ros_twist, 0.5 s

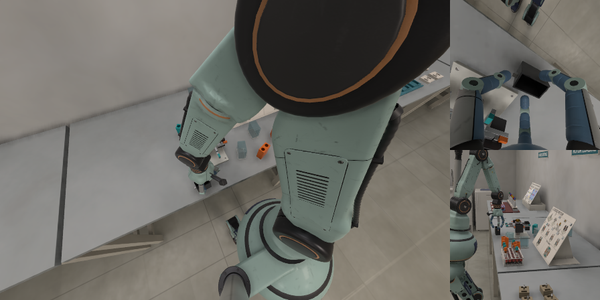R 246 175 67, 0 0 -100, -8 100 0, 55, tips 0 -35 146, 31 18 147, -31 17 147. Base. Camera 32 182 665, 45 -21 -87, -42 -91 0

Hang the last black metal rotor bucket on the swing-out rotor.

twist: {linear: {x: 0.001, y: 0.000, z: -0.006}, angular: {x: 0.00, y: 0.00, z: 0.00}}
gripper: {position: 0.041}
thumb: {thumb_x: 0.000, thumb_y: 0.017, thumb_z: 0.001}
index: {index_x: -0.015, index_y: -0.008, index_z: 0.002}
middle: {middle_x: 0.017, middle_y: -0.009, middle_z: 0.000}
cmd_vel: {linear: {x: 0.000, y: 0.000}, angular: {z: 0.000}}
